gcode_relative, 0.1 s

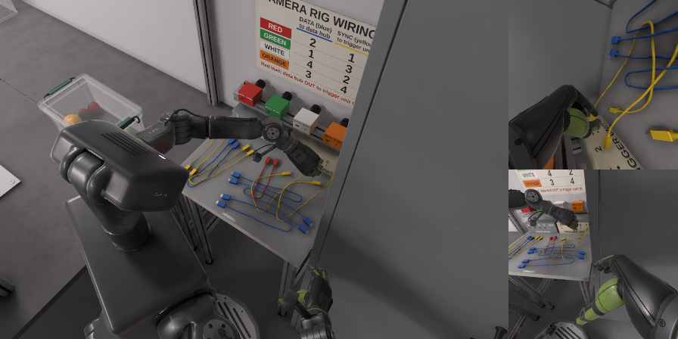R 312 -145 135, -14 61 -78, 98 22 0, 96, tips 15 -12 123, 21 106 124, 4 106 125, -13 107 122, -28 104 102. L 604 155 75, 60 -3 -80, 5 100 0, 0, tips 15 -36 124, 16 -57 126, 7 -43 74, -10 -40 66, -21 -39 60. Base. Camera 61 -356 1085, 30 50 -81, 85 -53 -1

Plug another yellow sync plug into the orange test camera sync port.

T2 G91 G1 X1.2 Y-3.9 Z-4.1 A0.1 B-0.2 C-3.9 S0.0
T2 M100 (thumb) 0.1 -1.7 0.0
T2 M100 (index) 0.5 1.6 -0.4
